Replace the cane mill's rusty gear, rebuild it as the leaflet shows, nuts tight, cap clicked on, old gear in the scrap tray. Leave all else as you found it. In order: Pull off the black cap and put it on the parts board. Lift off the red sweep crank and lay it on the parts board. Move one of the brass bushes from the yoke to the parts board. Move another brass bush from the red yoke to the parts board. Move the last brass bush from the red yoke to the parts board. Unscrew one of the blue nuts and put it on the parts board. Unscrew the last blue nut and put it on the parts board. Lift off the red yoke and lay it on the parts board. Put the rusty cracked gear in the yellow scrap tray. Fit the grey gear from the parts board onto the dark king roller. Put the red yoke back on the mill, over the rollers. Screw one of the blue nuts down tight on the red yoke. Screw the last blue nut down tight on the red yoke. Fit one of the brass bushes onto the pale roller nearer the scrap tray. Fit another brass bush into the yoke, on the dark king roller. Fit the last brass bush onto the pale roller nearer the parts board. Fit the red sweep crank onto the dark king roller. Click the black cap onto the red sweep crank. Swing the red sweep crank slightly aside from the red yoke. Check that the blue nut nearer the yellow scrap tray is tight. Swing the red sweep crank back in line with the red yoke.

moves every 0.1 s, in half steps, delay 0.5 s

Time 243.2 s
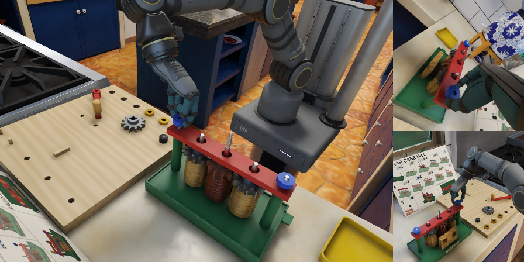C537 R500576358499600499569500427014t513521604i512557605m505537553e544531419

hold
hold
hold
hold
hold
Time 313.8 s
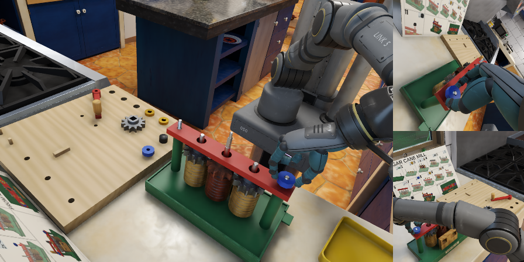C537 R546577324500600504408499538013t513521604i513557605m505536557e578534394

hold
Rm500501499
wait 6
R498498502500486500500
R498498502498462500500
R498498502498440500500
R498498502500430500500
R498498502500424500500
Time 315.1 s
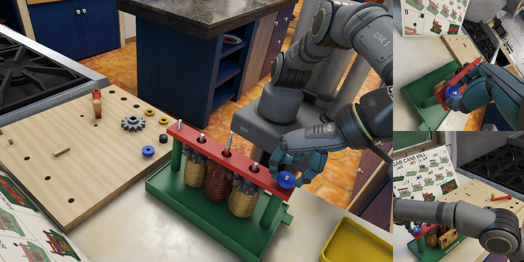C537 R546577324500600503408499538014t513521604i513557605m505537553e578534394

R498498502500416498500
R498498502500410498500
R498498502500406498500
R500498502498404500500
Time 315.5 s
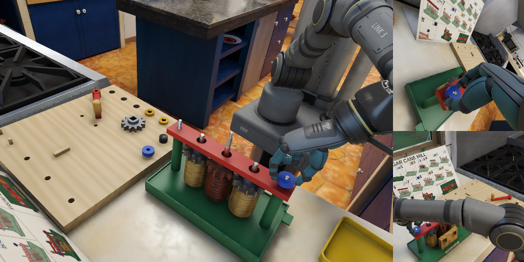C537 R546577324500600503401499515014t513521604i513557605m505537553e578529400

R500498502498404500500
R500498502498408500500
R498498502498420498500
R498498502498430498500
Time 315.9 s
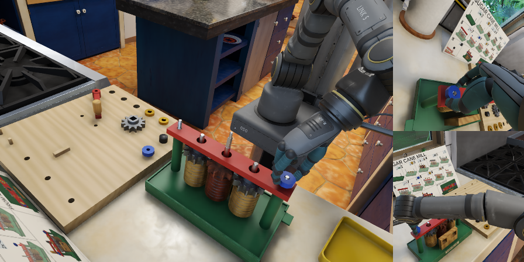C537 R546577324499600503406500465014t514521604i513557605m505537553e578521412

R498498502500436498500
R498498502500436500500
R498500500500426498500
R498500500500416498500
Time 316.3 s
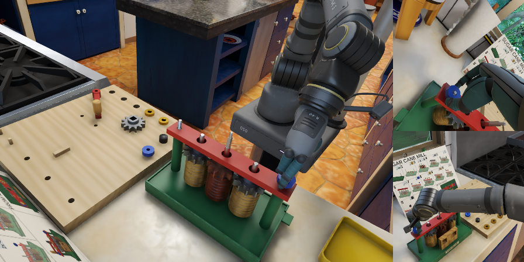C537 R546577325497600502441500419013t514522604i513558605m505537553e577517422

R498498500501406496500
R498498500500402498500
R498498500499400496500
R498498502499402496500t499513497
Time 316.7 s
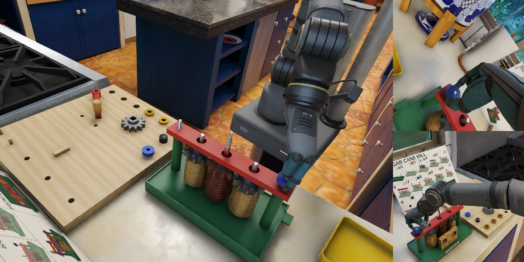C537 R546577325496600500477500403013t514522604i513558605m505537553e574517424

R498498502501408496500
R498498502500416498500
R498500502500422498500
R498500502500426498500
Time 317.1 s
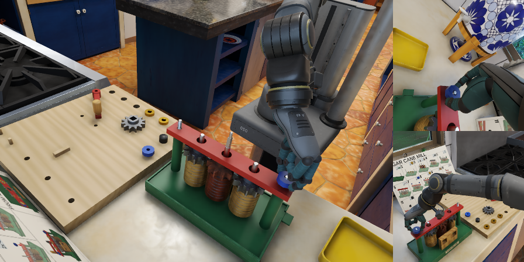C537 R546577325496600499533500405013t514522604i513558605m505537553e567519421

R498500502500446498500
hold
hold
hold
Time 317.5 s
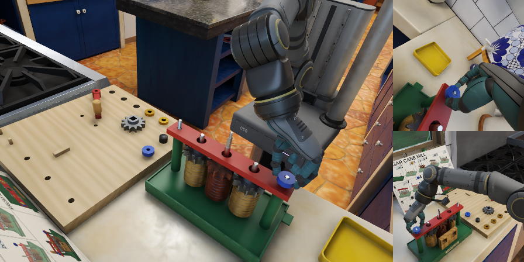C537 R545577325498600497577500436013t513522604i513558605m505537553e557527412

R498498502500500500500
hold
hold
hold
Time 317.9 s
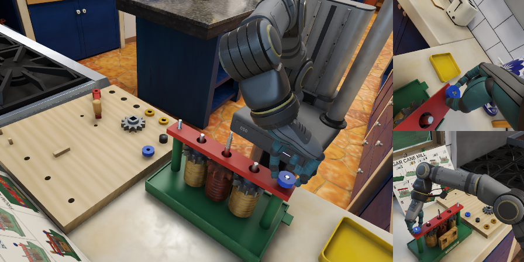C537 R545577325500600497592499461013t513522604i513558605m505537553e551535404

R498496502
hold
hold
R498498502
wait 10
R498500502
hold
hold
hold
hold
hold
Rt501508498i501491498
Rt500502500i500498500
Rt500499500i500501500
Rt500498500i500501500
R500500500t500498500i500501500
Rt500498500i500501500
hold
Rt500498500
Rm500499504
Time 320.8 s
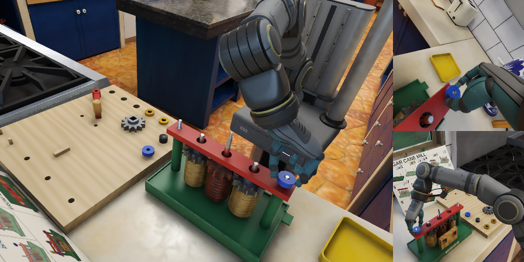C537 R545577325500600497592499462016t513520605i513560606m505537553e551535404

Rm500499506
Rm500499506
Rm500500505
Rm500500504
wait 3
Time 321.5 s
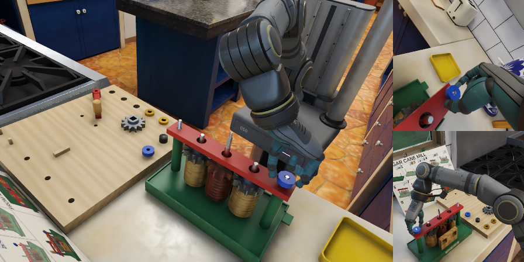C537 R545577325500600497592499462018t513518605i513561606m505536556e551535404

hold
R500500500502500500500
R500500500504500499500
hold
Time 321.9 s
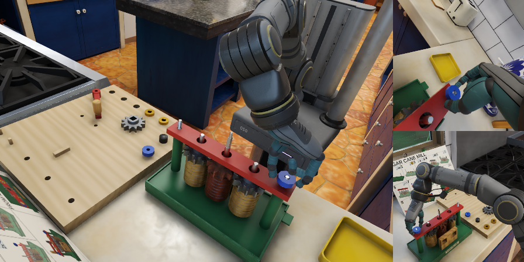C537 R545577325500600497592499462018t513518605i513561606m505536562e551535404

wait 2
Rt500503500i500497500
Rt500505500i500494500
Rt500505500
Rt499500500
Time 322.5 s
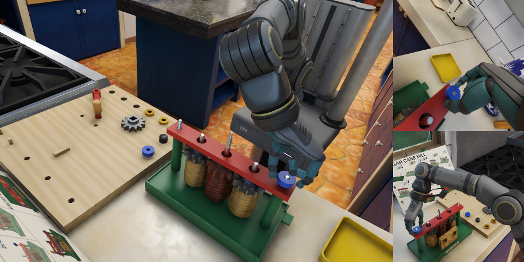C537 R545577325500600499592499462018t513518605i513561606m505536562e551536403

Rt500504499i500495499
Rt500509498i501491498m500500498
Rt501512497i502489497m500500497
Ri501489497
Rt500512497i501488496m500500497
Ri501488497m500500497
hold
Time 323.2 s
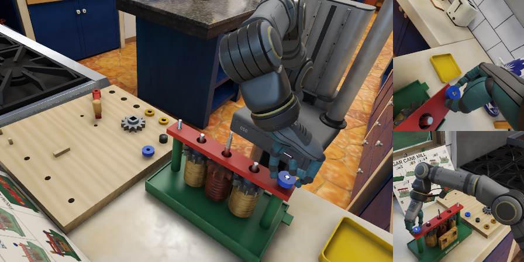C537 R545577325500600499592499462014t513520605i513557606m505536561e551536403

Rt501512497m500500497
hold
hold
Rm500501498
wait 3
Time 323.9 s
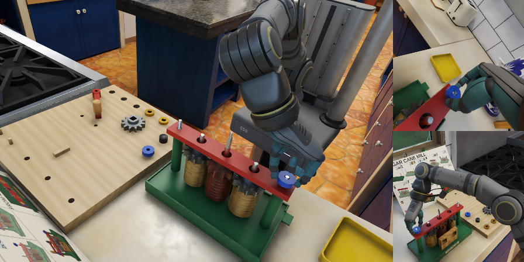C537 R545577325500600499592499462013t513521604i513557606m505536556e551536403

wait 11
Rt500506499i501494499
Rt500499500i500499500
Ri500501500
Rt500499500i500502500
Rt500498500i500502500
Rt500497500i500503500
hold
Rt500499500m500499503
Rm500500505
Rm500500505
Rm500500505
Rm500500504
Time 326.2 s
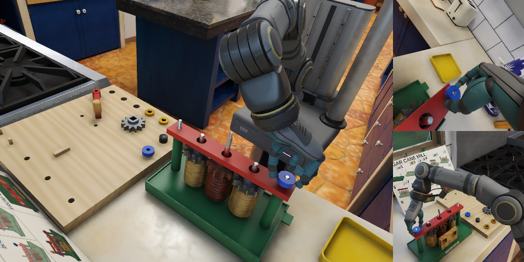C537 R545577325500600499592499462019t513517605i513561606m505537554e551536403

Rm500500503
hold
hold
hold
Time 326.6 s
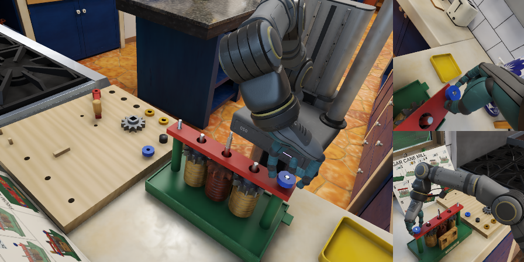C537 R545577325500600499592499462020t513517605i513562606m505537558e551536403

hold
R500500502500512500500
R500500502500534500500
R498498502500556500500
R498498502500568500500
R498498502500572500500
R500498502500574500500
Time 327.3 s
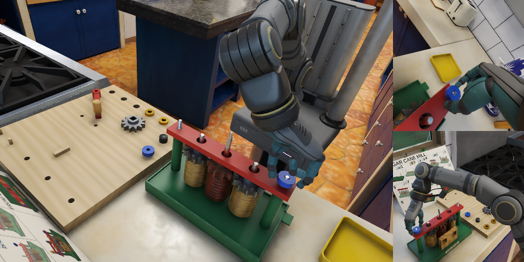C537 R545577325500600499592499462020t513517605i513562606m505537562e551536403

R498498502500576500500
R500498500500576500500
R498498500500576500500
R500498500500574502500
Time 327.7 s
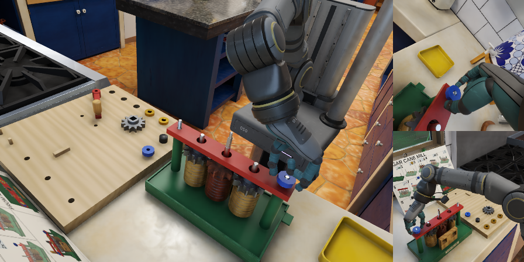C537 R545577325500600499575499434020t513517605i513562606m505537562e555529410

R500498502500574502500
R500500502500574500500
R500500500498574500500
R498498500498572500500
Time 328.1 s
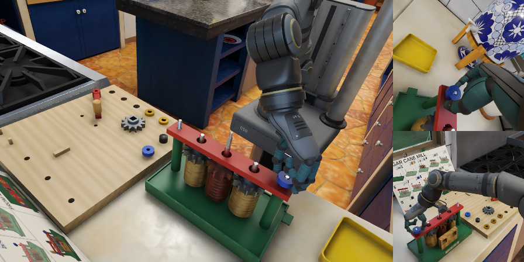C537 R546577325500600500537500407020t513517605i513562606m505537562e563522418

R500498500500568500500
R500498500500564500500
R500500498500566500500
R498500500500570500500
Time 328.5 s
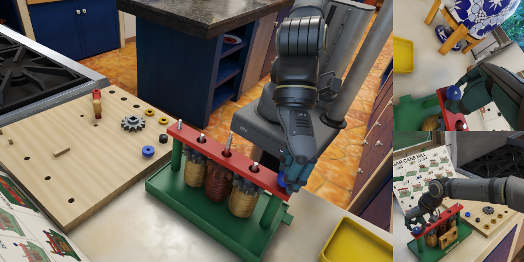C537 R546578325499600500492500400020t513517605i513562606m505537562e571518423

R496500499500574500500
R496498499500576500500
R496498499500578502500
R498498500500578502500
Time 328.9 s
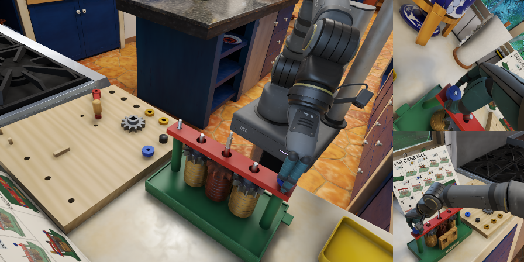C537 R546577325499600500453500412020t513517605i513562606m505537562e575517424

R498500500500576502500
R498500500500576500500
R498500502500576500500
R498500502500576500500
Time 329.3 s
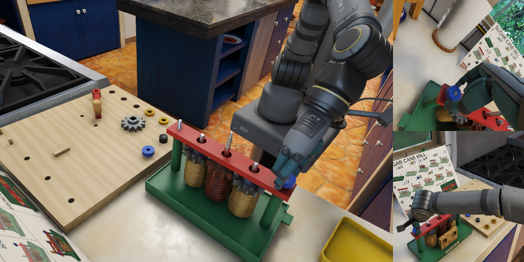C537 R546577324500600501420500441020t513517605i513562606m505537562e577518420

R500500502500574500500
R500500500500574500500
R500500500500560500500
hold
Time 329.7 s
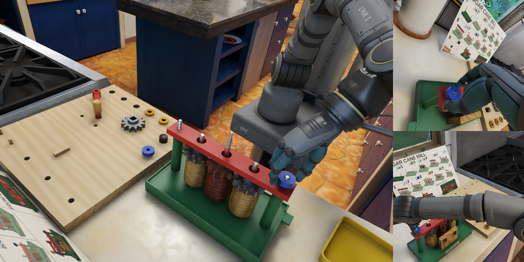C537 R546577324500600501401500484020t513517605i513562606m505537562e578522411

R498500502502512500500
hold
hold
hold
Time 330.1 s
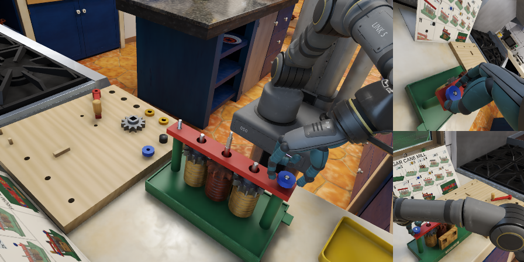C537 R546577324500600500404500529020t513517605i513562606m505537562e579529400

hold
hold
Rt500505500i500493500
hold
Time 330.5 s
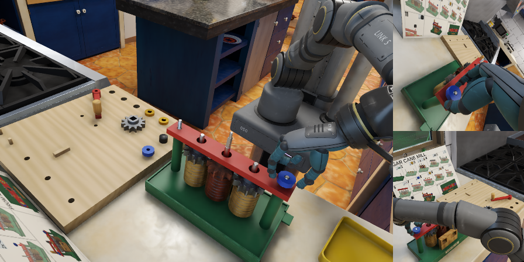C537 R546577324500600501408499538020t513517605i513562606m505537562e579533395

Rt500505500i500493500
Rt500501500i500496499
Rt500505499i501492498
R500500502t501509498i502488497m500500498
Rt501511497i502486496m500500497
R500498502
Rm500500497
hold
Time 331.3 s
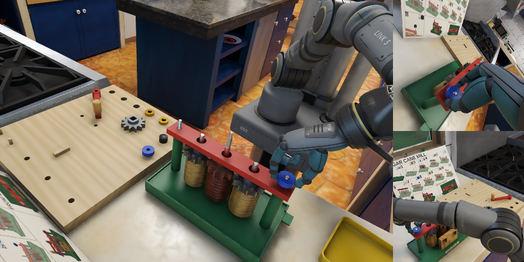C537 R546577324500600501408499538015t513520605i512558606m505537562e579533395

Rm500500497
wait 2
Rm500500498
R498498502
hold
Rm500501498
hold
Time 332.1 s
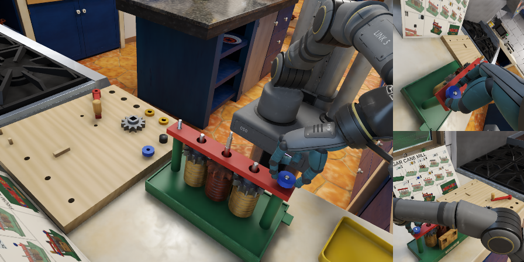C537 R546577324500600501408499538013t513521604i513557606m506537556e579533395

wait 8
R500498502498494500500
R500498502498482500500
R500498502500470500500
R498498500500464500500
R498498500500462500500
R498498502500462500500
